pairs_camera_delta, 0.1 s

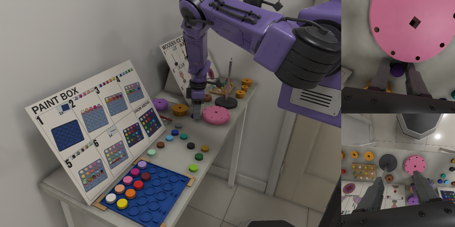R 292 -274 962, 0 87 50, -23 49 -84, 60. L 110 1 1068, 1 86 50, -6 50 -86, 34. Base. Camera 1335, 0 -87 -50

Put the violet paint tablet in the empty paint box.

R: position x=+0 y=+0 z=+0 | L: position x=+0 y=+0 z=+0 grip=-5 | base forward=+0 left=+0 turn_left=+0.0
